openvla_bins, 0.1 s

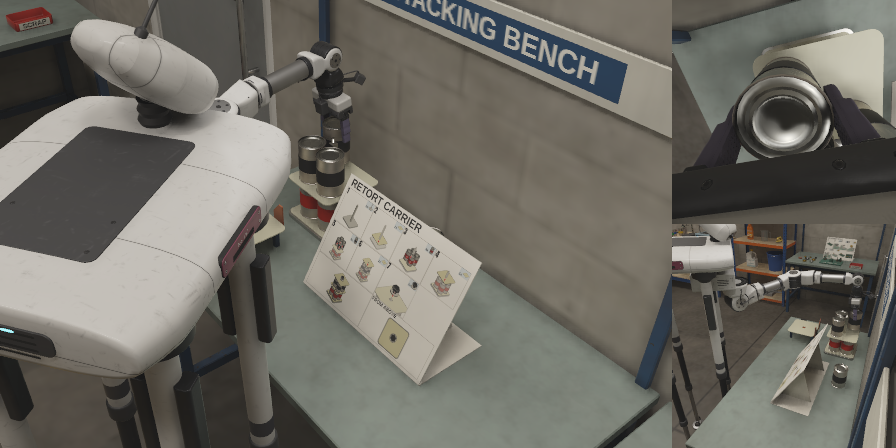R 1 -246 2008, 12 74 66, 61 47 -64, 73. Base. Camera 2040, 0 -80 -60

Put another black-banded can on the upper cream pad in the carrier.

128 132 129 128 128 129 146 128 128 128
